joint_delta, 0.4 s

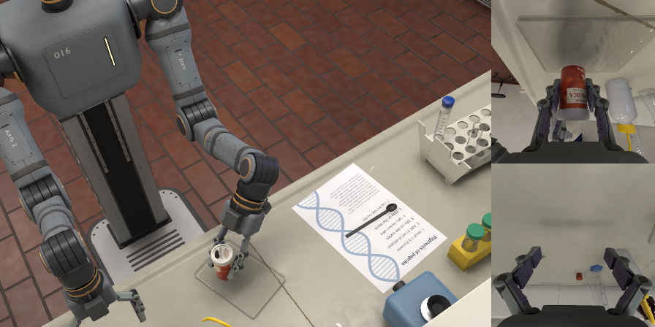R joints 44 0 82 0 -111 0, 642 -218 1016, 27 0 -96, 0 100 0, 106. L joints 31 -6 85 31 -97 -58, 604 42 959, 22 -60 -77, 94 34 0, 41. Torso joints 739. Camera 1173 -160 2029, -56 28 -78, 53 84 -8

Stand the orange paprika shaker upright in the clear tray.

R500500499501500500500 L496494489492513493493
